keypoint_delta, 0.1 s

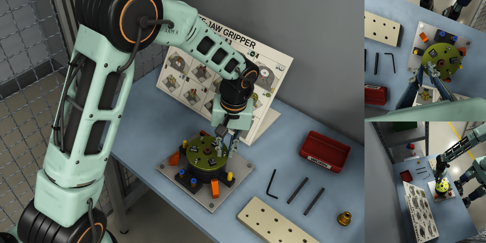R 124 760 584, 0 100 0, -99 0 15, 16. Base. Camera 867, 0 74 67, 100 -1 0

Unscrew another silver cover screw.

R499501500499499493502500506 B500500500
